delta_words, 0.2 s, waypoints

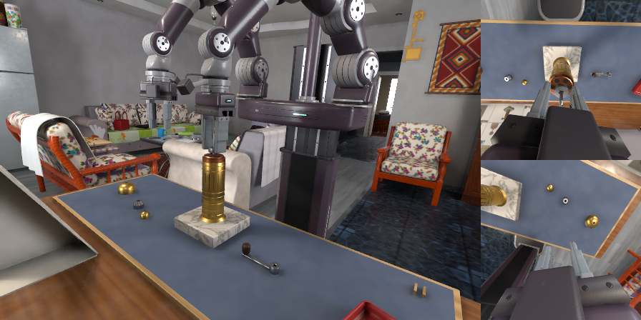R -240 92 753, 0 100 0, -99 0 15, 36. L -58 116 583, 0 100 0, 67 0 -74, 40. Base. Camera 344, 1 25 97, 100 -5 0

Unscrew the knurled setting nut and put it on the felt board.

R right 0 tipaway 0 L right 1 tipaway 0 close 22 B500501500
